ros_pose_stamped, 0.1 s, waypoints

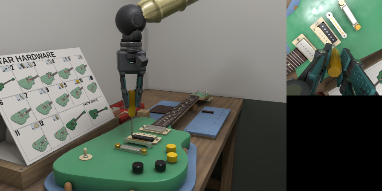R 767 -181 165, 0 0 -100, 87 49 0, 20. Base. Camera 469 568 379, 32 -92 -24, -94 -33 0
pose: {position: {x: 0.7669, y: -0.1811, z: 0.1655}, orientation: {x: 0.505, y: 0.863, z: -0.001, w: 0.002}}
gripper: {position: 0.0200}
base: {forward: 0.0000, left: 0.0000, turn_left: 0.000}

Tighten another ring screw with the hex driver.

pose: {position: {x: 0.7689, y: -0.1803, z: 0.1655}, orientation: {x: 0.759, y: 0.651, z: 0.002, w: 0.000}}
gripper: {position: 0.0000}
